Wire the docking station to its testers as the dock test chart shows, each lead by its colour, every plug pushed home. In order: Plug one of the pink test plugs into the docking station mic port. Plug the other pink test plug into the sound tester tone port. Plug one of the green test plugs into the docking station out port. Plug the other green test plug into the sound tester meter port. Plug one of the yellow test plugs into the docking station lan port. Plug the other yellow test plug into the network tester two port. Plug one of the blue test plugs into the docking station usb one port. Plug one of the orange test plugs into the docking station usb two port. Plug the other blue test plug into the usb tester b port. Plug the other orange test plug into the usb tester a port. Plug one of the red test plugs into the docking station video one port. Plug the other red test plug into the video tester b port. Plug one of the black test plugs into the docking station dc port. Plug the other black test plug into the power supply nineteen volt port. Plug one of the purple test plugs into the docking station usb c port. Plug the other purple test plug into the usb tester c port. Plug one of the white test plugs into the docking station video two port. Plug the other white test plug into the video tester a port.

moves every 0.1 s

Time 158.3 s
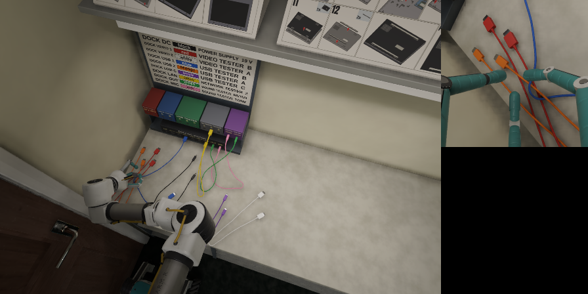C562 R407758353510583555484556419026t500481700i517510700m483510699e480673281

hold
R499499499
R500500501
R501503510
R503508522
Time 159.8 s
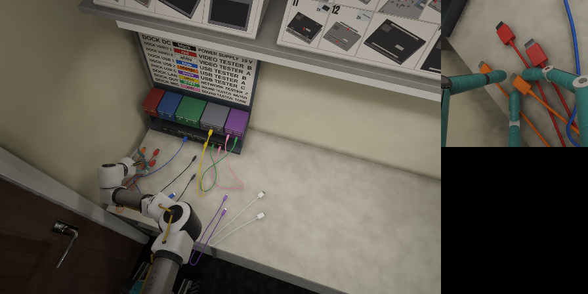C562 R408770372510582556484557419026t500481700i517508700m483510699e470679282

Ri499502500m500500501
R498500496
Ri500503500
Ri500504500
Rm500503500
Ri500504501
Rt500504500i497501501m504500500
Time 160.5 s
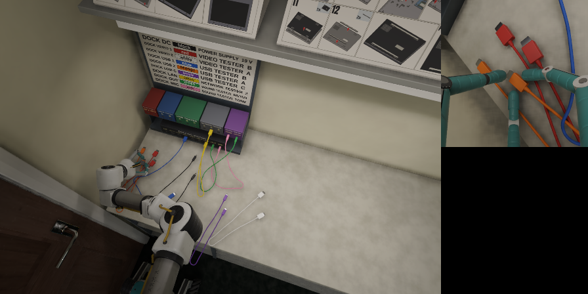C562 R408770371511582556484557419024t500481700i517508699m484508699e471680282

R498500497t500506500i496500501m504499501
R498501496t500506500i495499500m504498500
Rt500504500i494499500m504498500
R499501498t500504499i493499498m506497498
R499500499t500506498i490498497m509496497
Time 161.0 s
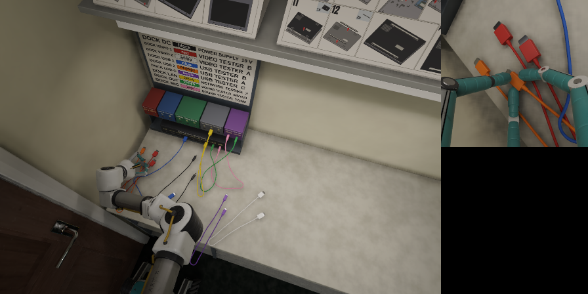C562 R408770370511583555484557419013t500489699i514504700m488505700e471680282

R499499499t500499500i495501500m503500500
Rt500498501i495502500
Ri494503500
Ri493503499m504501499
R499499500i492503499m505501499
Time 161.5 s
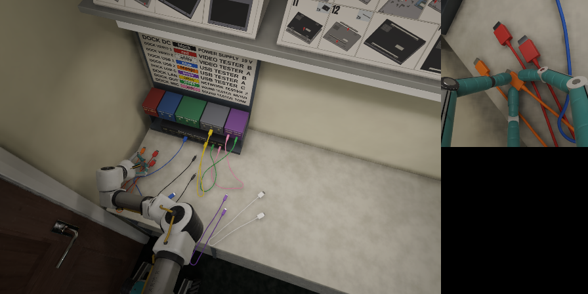C562 R408770370511583555484556419013t500489700i513505700m488505700e472680282

R499497500
R500495500i491503498m506501499
R500492500
R500489500i491501498m507499498
R500486500i491499497m508499497
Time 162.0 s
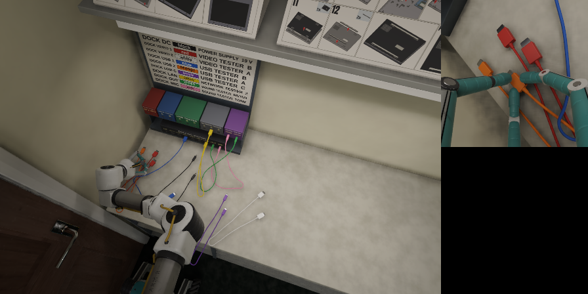C562 R408768370510583555484556419014t500489700i512508701m487507701e472679282

R499485500m509498497
R500489500i491498497m510498497
Ri491498497
R499498499i490497497m511497497
Ri490497496m512497496
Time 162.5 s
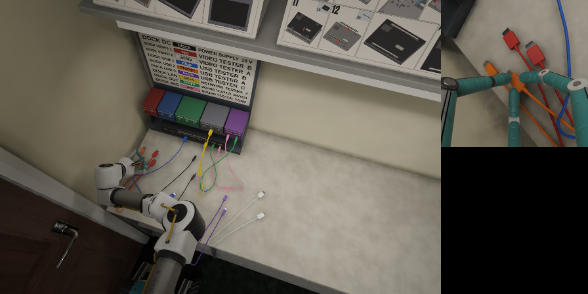C562 R409764370510583555484556419013t500489700i512507700m487507701e473676283

Ri489497496
Ri489497496m513497496
Rm513497496
Ri488497496
R503496504500504500500m514497496e497495502
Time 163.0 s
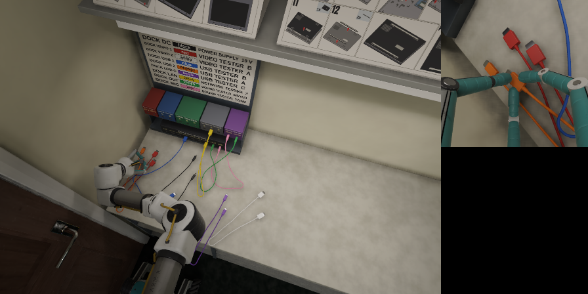C562 R408764370511583555484556419012t500489700i512506700m488506700e473676283

R509491511499509500500i487497496m514497495
R515487520499515501500m515497495
R518486526498518501500i486497496
R519492527498519501500i485498495m515498495
R518500525498518500500
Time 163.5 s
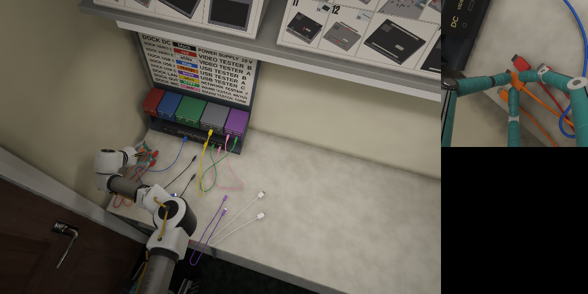C562 R417761379522584550465554423012t500489700i512506700m488506700e467674285

R515507520499515500500i484498495m516498495
R511510514500512500500
R508510509500508500500
R504510504i483498495m517498495
R501509502
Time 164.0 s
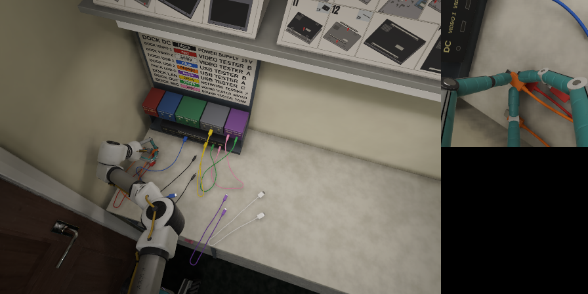C562 R421765384528585545454553429012t500489700i512506700m488506700e459678285

R500507501i482498494m518498494
R500504501
Ri481497494m518497494
R499500499m519497494
hold
Ri480497494
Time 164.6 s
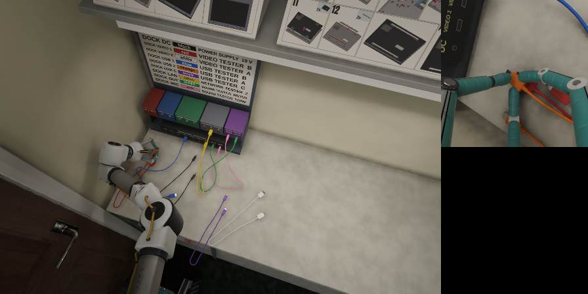C562 R422767385528585545454553429012t500489700i512506700m488506700e458679285

Rm520497493
R500499499t500494500i485500494m515500494
R501500499t500489500i491504494m509504494
Rt500489500i494506495m506505495
Ri495505496m505505496
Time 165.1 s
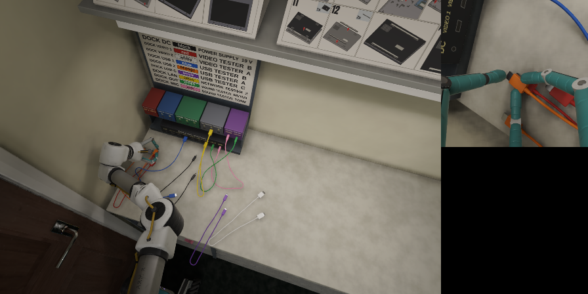C562 R422767385528585545454553429023t500479700i512510698m488510697e458679285

R499498497503500497500i496503498m503503498
R496498493509500494500t500499500i498502499m502501499
R494498491511500493500i499501500m501500500
R494499492i501500500m500499500
Ri502499501m498499501
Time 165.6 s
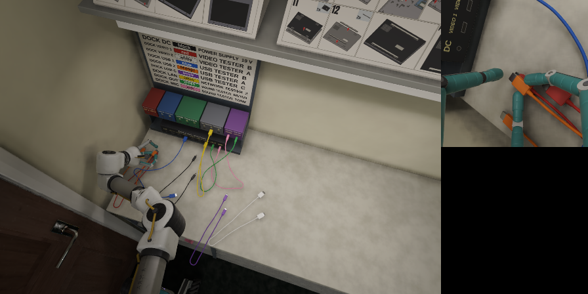C562 R421767383533578553458563434029t500476700i513514697m486513697e459681284

Ri503499501m497499501
Ri504499502m496499502
Ri505499502m495499502
hold
R499498500t500495500i507502501m493503501
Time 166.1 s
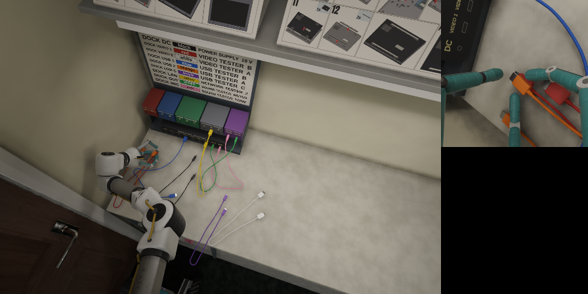C562 R421767383534578553458563435033t500476700i519512699m481512699e459681284

R499496500i506503500m494503500
R498494500t500496500
R498494499
R499495499
hold
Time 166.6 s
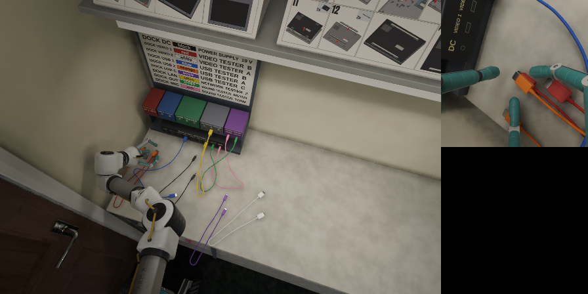C562 R421765383534578554458563435046t500471700i525515700m475514699e459680284

hold
hold
R500502499507497496500t500503500i498498500m502499500
R500506499513494493500t500506500i496497500m504498500
R500511497515493491500i496497500m504498500
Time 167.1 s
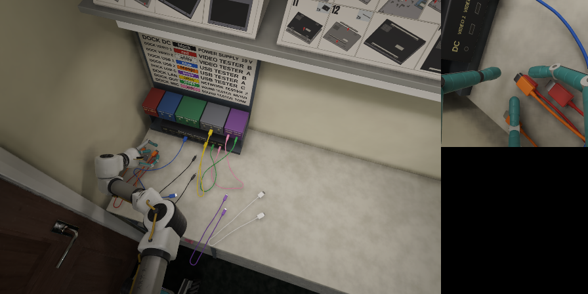C562 R421766383535573559462569438041t500474700i524513699m476514699e460681284

R499511497512494493500t500505500i496498500m504498500
R497510495508496496500t500504499i496498499m504498499e499508497
R494507493504498498500t500511497i487493496m513492496
R492503490t500502499i498499499m502499499
R490500488t500497501i502502501m498501501
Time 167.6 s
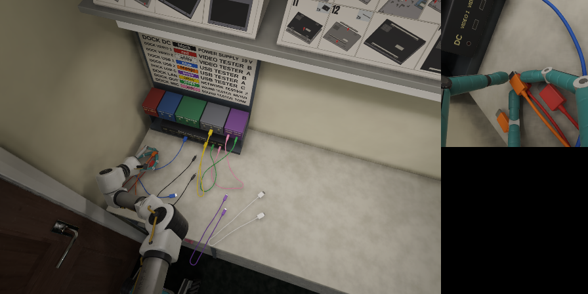C562 R420769382536563569471578444018t500485698i514507697m486507697e460685282

R491499488t500494502i505504503m495504503
R494498490i503503502
R496499494m499500500
hold
hold
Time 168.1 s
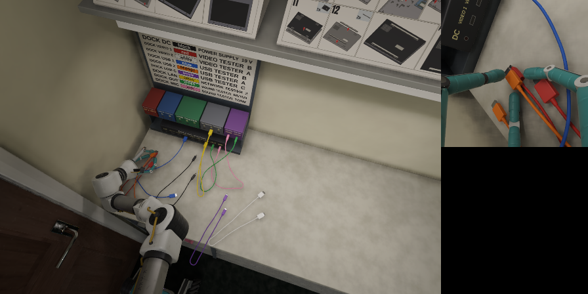C562 R418769379536563569471578444030t500479700i519509700m481510699e460685282

Ri500503500
Ri500504500
Rt500503500i496501500m502499500
R498500498500499500500t500505500i495499500m504498500
R498500497500498500500t500505500i495499500
R498500498t500505500i495499500m504498500
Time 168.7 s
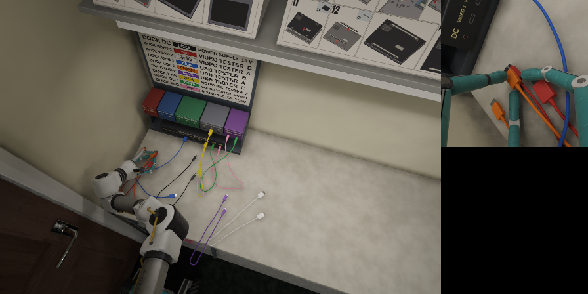C562 R418769378535563569471578444021t500484700i516507699m484509699e461685282

Rt500505500i495499500m504498500
Rt500505500i495499500m504498500
Rt500505500i495499500m504498500
Rt500505500i499501500m500501500
Rt500502500i501502500m498501500
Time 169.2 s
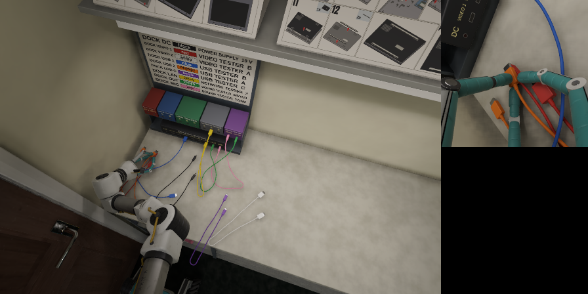C562 R418769378534563570472578444011t500491700i511505700m488507699e461685282

R499497499t500505498i493497498m506497498
R499494500m507496498
R500491500
R500488500
R499486499
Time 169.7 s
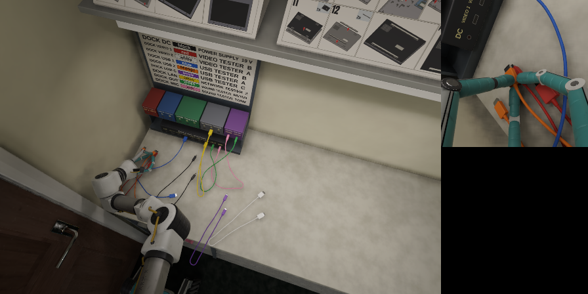C562 R418767378534563570472578444007t500493699i509505700m490506699e462684283

R499484499
R503481499501499500500
R510477500501498499500
R520474500502497499500
R529473499502497499500
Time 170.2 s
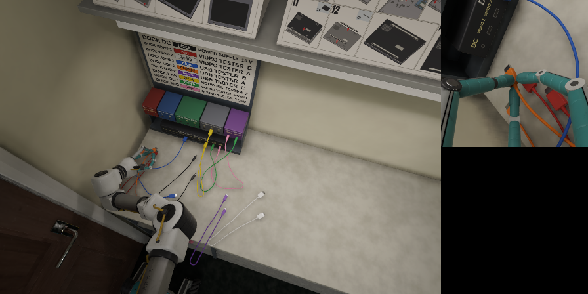C562 R421759378533562571473578444007t500493699i509505700m490506699e468679283

R541478497503496499500e544479494
R551485496503496499500
R559492495503495498500
R560497494503495498500
R559501493503495498500
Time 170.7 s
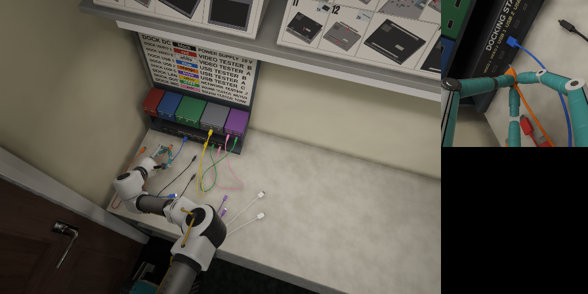C562 R443752377530558576478581446007t500493699i509505700m489506699e490672277

R556505496503495499500
R546510504503495499500
R534515513503496499500t500503499i494497497m506497498
R519515518e505520490
R510511519i494497498
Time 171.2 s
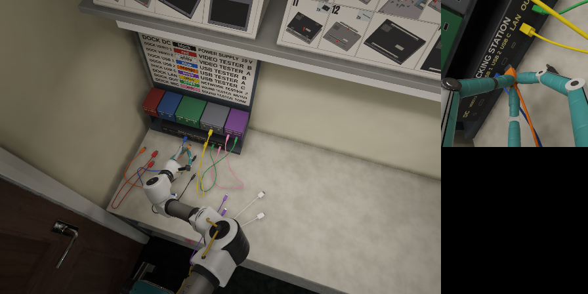C562 R462757380526555580483584448006t500494699i509504699m489506699e502674270

R504507516
R502504512
R500503507
hold
hold
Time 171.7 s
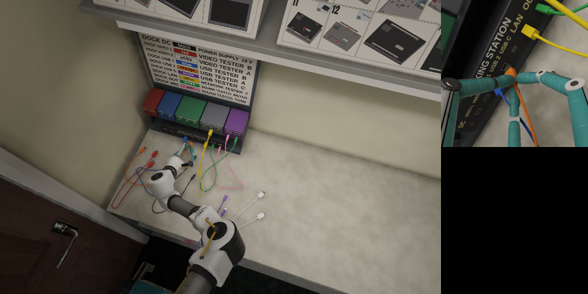C562 R463760385526554580483584448006t500494699i509504699m489506699e500678270

hold
R501499501499495499500
R503499503497490497500
R505499504496486497500
R504499503495485497500
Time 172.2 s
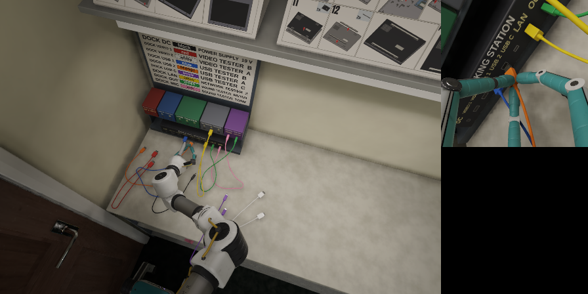C562 R464760386520556580490583445006t500494699i509504699m489506699e502675269

R504499503495485497500
R503499502495485496500e512491494
R503498502
hold
R499498500500498500500
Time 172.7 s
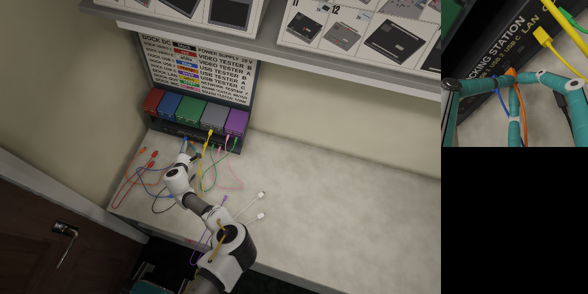C562 R465760387508560579504579439006t500494699i509504699m489506699e506672267

hold
hold
hold
R499499501500499499500
R500500504500498499500
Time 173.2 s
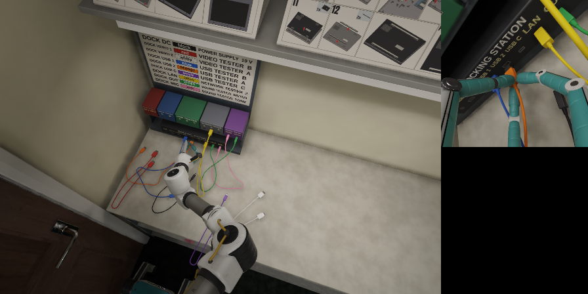C562 R465760388507560580505580440006t500494699i509504699m489506699e507672267

R500501505500498499500
R499502505
R498502504
R497502504
R498501503
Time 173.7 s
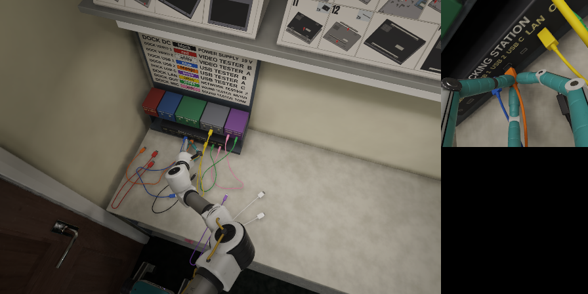C562 R465762390506560580506579440006t500494699i509504699m489506699e505673267

R499500503
R500499502
R500499503
hold
hold
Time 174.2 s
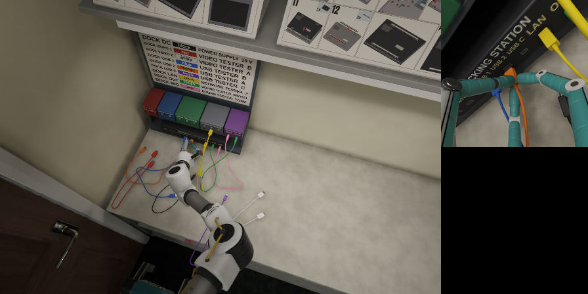C562 R465762391506560580506579439006t500495698i509505699m489507699e505673268

hold
R500497502497499493500e494493506
R499496503493498487500e487488513
R497495504492498483500e482488516
R497496503493499485500e484496512
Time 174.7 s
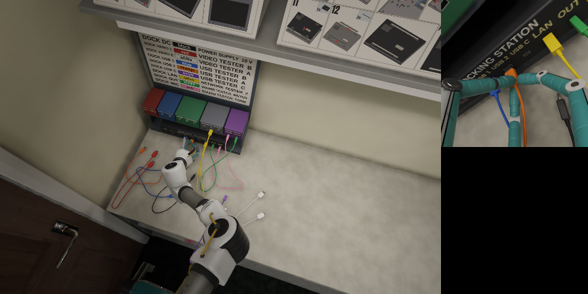C562 R465762391513564576518573434006t500495698i508506699m489507699e502670271

R499498502498500496500e498506499
R502499501502501508500
R506500501506501518500
R506499501507500520500
R506499501506500518500
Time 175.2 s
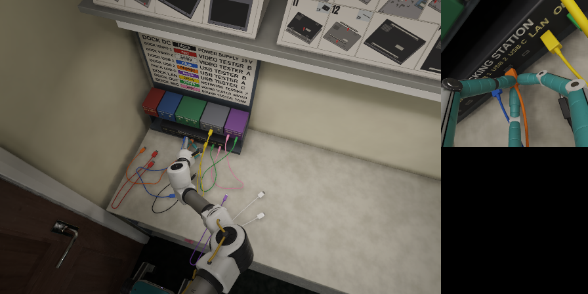C562 R466762391503563578506578437006t500495698i508506699m489507699e505675266

R504499501505500513500
R502498502502500504500
R500498503500500496500
R499497504498500490500
R498497504497500489500
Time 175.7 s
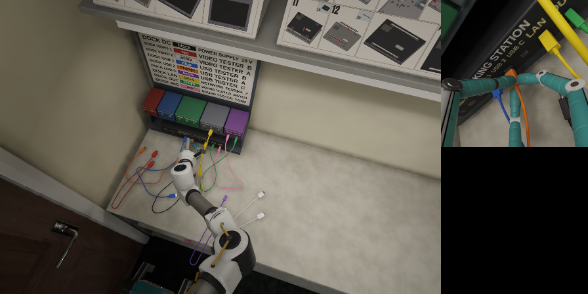C562 R466762391502562578505578438006t500496698i508505699m489508699e507678264

R499497504498500491500
hold
R501498503
hold
hold
R500498502t500499500i496497498m506495498
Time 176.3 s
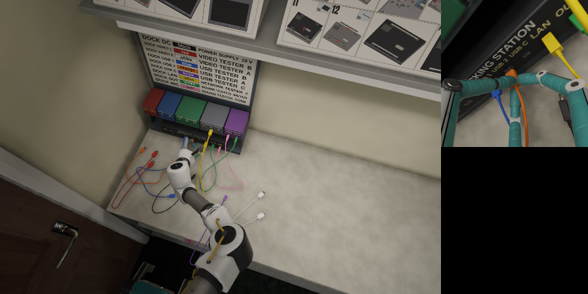C562 R466762392506563577510577437006t500496698i508506699m489508699e505675267

R499499500t500493501i501500499m501498499
R499499499t500486502i508503500m496501500
R499499498t500486501i509504500m494503500
Ri508504501m493503501
R498499498t500497500
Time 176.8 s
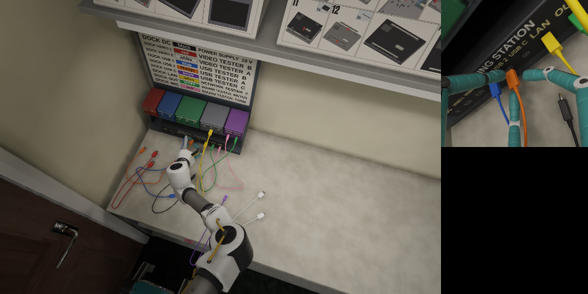C562 R466762391506563577510577437026t500480699i517509699m483510699e505675267

Ri501501500m499500500
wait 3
R498498498
R497498497
R497498496500501500500
R496498496500506502500
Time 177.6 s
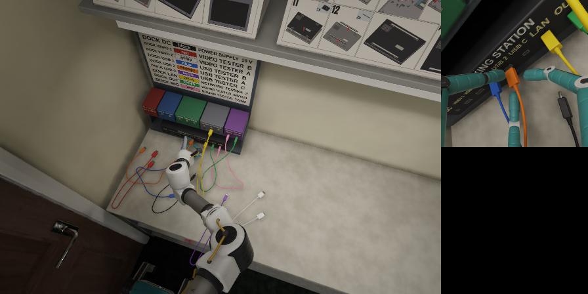C562 R465762391506563578509577437028t500479699i518510699m482510699e505675267

R496499497501512504500
R495500498502516506500
R495500499502517506500
R495501498502518506500
R494500499502517505500
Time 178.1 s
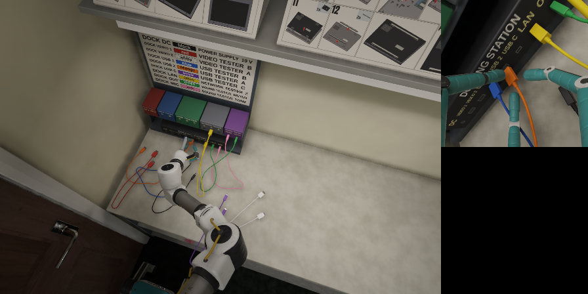C562 R465762390518562576490578438028t500479699i518510699m482510699e501679268

R494500499502512503500
hold
hold
hold
R500497500500500500500t500503500i498499500m502499500
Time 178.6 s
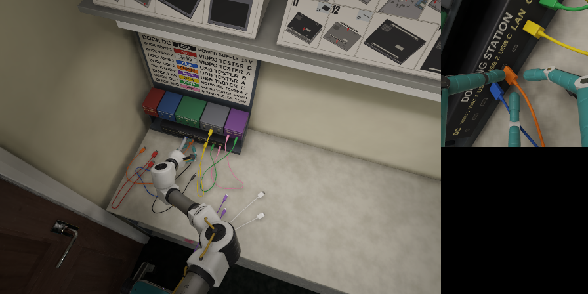C562 R464762390524562575481579441028t500480699i518510699m482510699e498682269

R501497500t500505500i496498500m504498500
Rt500505500
Rt500505500i496498500m504498500
Rt500505500i496498500m504498500
R499498500500500501500t500505500i496498500m504498500
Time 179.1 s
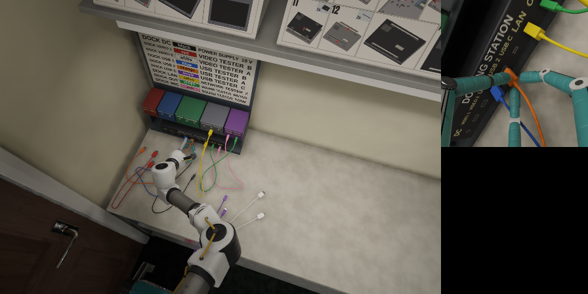C562 R464762390524562575481579441015t500487699i512507699m488508699e498681269

R500497501500500503500t500505500i496498500m504497500
R501497502500500504500t500505500i496498500m503497500
R500497503499500499500t500505500i496497500m504497500
R499497503498500493500t500505500i501500500m500499500
R500497505499500494500t500505500i501500500m500499500
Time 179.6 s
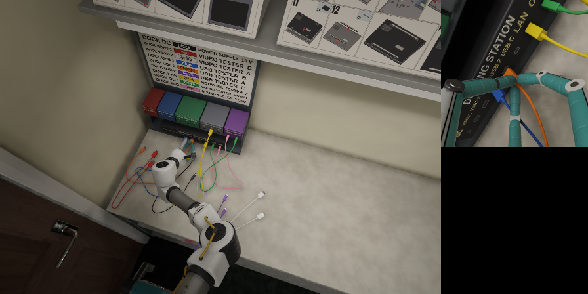C562 R464761390524563574482578440005t500496699i509506700m490507700e498681270

R503497505500500499500t500505500
R505497505t500501499i498497499m502497499
R504497505501500502500t500503498i493494497m507493497
R503498506i493494497m508492497
R503498507501501500500
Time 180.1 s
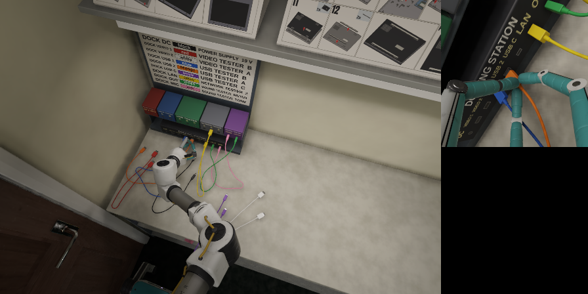C562 R465761391523563574481578440006t500501698i510507700m489511700e498680270

R504498508
R504498509
R505499509
R506499509
R506499509
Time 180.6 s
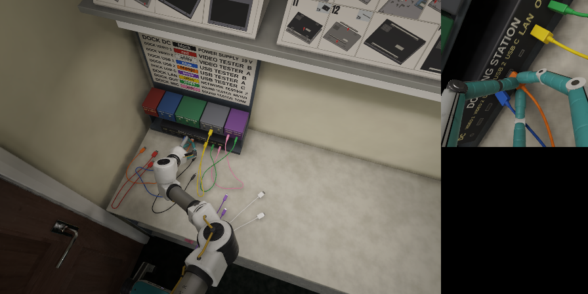C562 R465761393522563574481577440007t500501698i510504699m491516699e497680271

hold
hold
hold
R503500503t500499500i494499499m507490498
R501501500t500491501i500502500m502493499e499500501
R499502497t500483501i506505500m496497500
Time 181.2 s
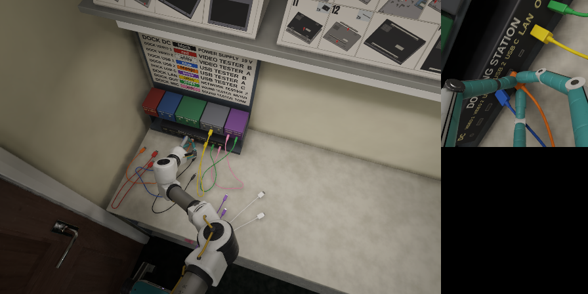C562 R465761392523563574481578440010t500495699i510503699m491515699e497680271

R497502495t500482501i508507500m493498500
R497499492i508507501m492498501
R496494490i504503501m492496501
R495487488i501501500m494496500
R495483488m497498500
